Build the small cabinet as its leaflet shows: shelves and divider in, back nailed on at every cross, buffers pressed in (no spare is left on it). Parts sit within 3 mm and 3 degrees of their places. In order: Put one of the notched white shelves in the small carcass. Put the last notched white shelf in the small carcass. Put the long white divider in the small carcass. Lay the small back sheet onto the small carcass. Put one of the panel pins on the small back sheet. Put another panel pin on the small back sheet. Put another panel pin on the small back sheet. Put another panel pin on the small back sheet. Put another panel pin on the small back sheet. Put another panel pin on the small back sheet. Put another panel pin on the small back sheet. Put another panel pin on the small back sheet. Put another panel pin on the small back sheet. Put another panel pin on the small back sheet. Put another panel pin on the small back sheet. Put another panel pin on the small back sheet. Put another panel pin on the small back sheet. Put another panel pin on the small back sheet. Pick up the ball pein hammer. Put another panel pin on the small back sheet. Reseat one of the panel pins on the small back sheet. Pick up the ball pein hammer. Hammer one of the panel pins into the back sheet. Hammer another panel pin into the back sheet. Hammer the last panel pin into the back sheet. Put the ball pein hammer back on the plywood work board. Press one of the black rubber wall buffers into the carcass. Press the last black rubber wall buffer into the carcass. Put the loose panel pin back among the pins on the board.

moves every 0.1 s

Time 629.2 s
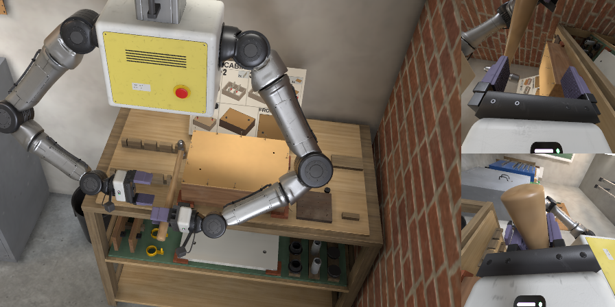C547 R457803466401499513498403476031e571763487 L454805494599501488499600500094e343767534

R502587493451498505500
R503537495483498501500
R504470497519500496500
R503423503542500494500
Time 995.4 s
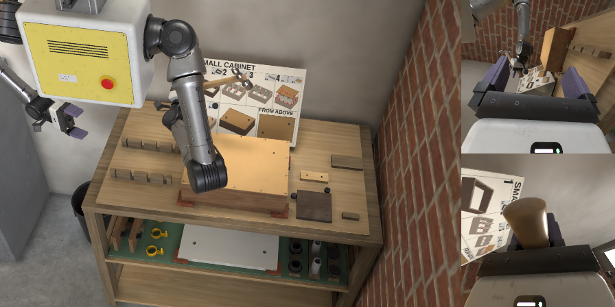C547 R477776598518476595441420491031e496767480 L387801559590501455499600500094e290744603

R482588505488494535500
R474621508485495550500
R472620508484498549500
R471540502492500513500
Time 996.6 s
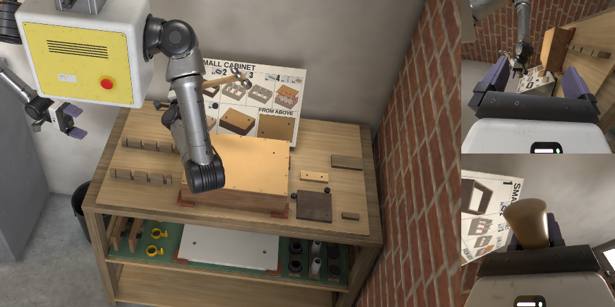C547 R476776599518476595440421491031e495767481 L387801559590501455499600500094e290744603

hold
hold
R491547503493497518500
R482595506487494540500
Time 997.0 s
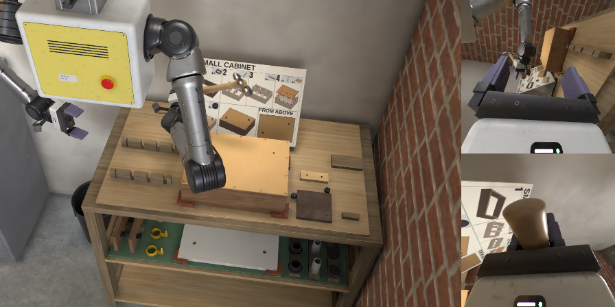C547 R475788599519484597456411494031e494768482 L387801559590501455499600500094e291744603

R475627508485495555500
R474613508484498546500
R472529501493500508500e479511509
R472436494505500474500
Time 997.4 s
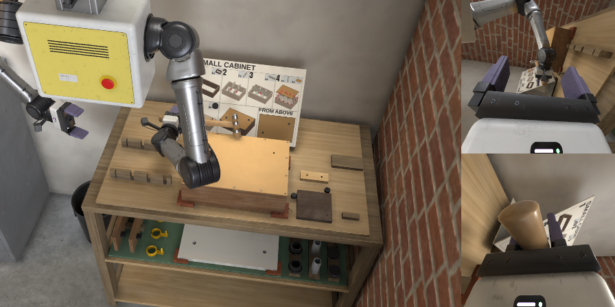C547 R464814602519502598491401504031e490778494 L387801559590501455499600500094e291744603

R509386491513502455500
R552383495514505449500
R553421498510505464500
R524465499
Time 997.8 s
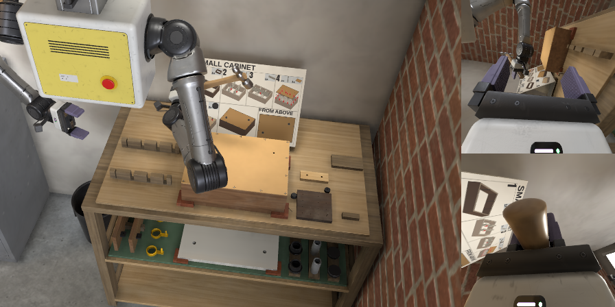C547 R477776599517477596440420492031e495768482 L388801559590500455499600500094e291744603

R501495499501501497500
hold
R502499501499500497500
R501504501498499500500
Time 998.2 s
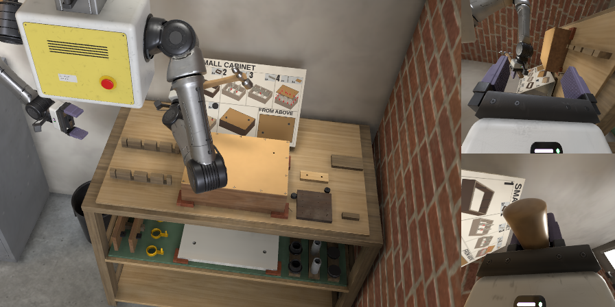C547 R477776599518476595440420491031e496768482 L387801559590501455499600500094e290744603

R492542502494497516500
R483587504489494536500
R476621506485495550500
R474620506483498548500
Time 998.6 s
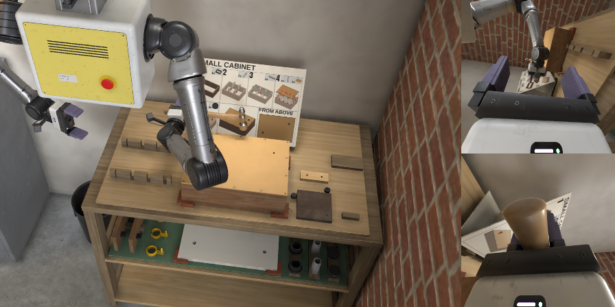C547 R470813601518499598494400500031e496774490 L387801559590501455499600500094e290744603

R470540500492500512500
R470443493504500476500
R504387489512502456500
R550379493514506449500
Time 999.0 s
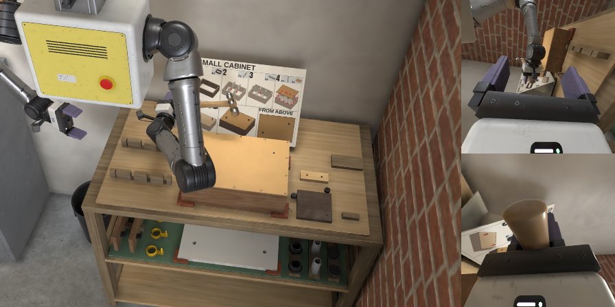C547 R466792599519488598461408496031e488773486 L386801559590501455499600500094e291744603

R555415497510505462500
R528460499506502482500
R503492499502501496500
R498499500
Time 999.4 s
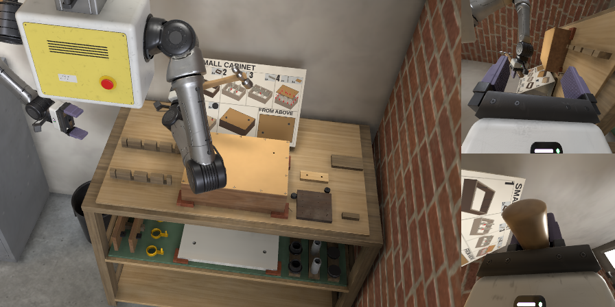C547 R476776599518476595440420491031e495767481 L387801559590501455499600500094e291744603

hold
R501503500
R494538500494497512500
R484583501488494532500
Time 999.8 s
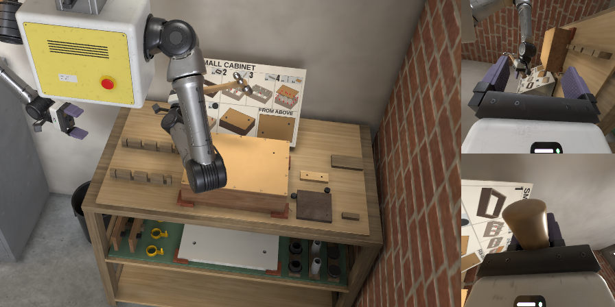C547 R475786599519482597453412493031e495768482 L387801559590501455499600500094e291744603

R476618504485495548500
R473624506484498550500
R470549503491500517500e480517518
R470451496502500478500
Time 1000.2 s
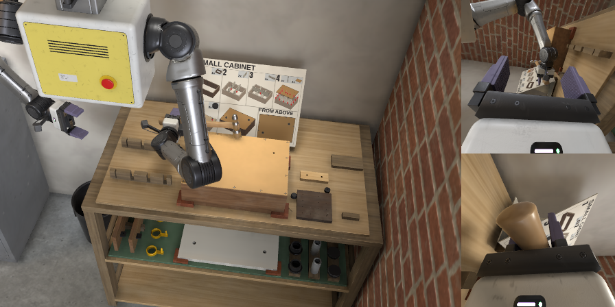C547 R464817601519503598492400504031e491778494 L387800559590501455499600500094e291744603

R500390491511501455500
R545379492514505448500
R554410497511505460500
R529456498506503480500
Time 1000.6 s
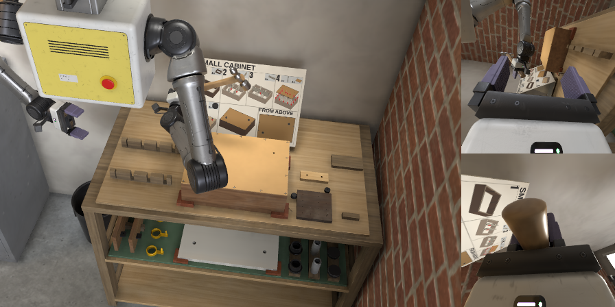C547 R476777598517478596439421493031e495767481 L388801559590500455499600500094e290744603

R504490499
hold
R501501501
R497533502495497511500
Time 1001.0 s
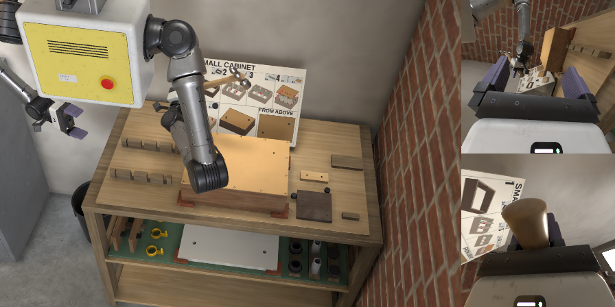C547 R476777598518476595440421492031e496767481 L387801559590501455499600500094e290744603

R487578503489494532500
R478615505485495549500
R474627507483498552500
R472559503490500521500
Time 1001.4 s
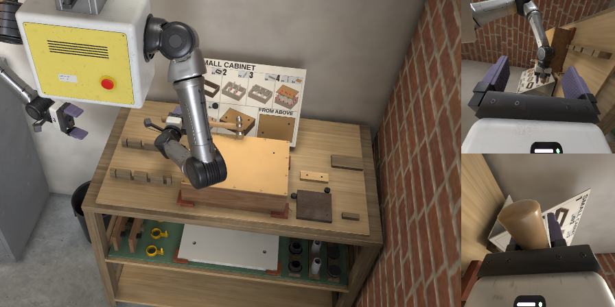C547 R468821601518505598500400505037e495776493 L387801559590501455499600500094e290744603

R471459497501500478500
R497395490510501455500
R540379490514505446500
R554407495511505457500
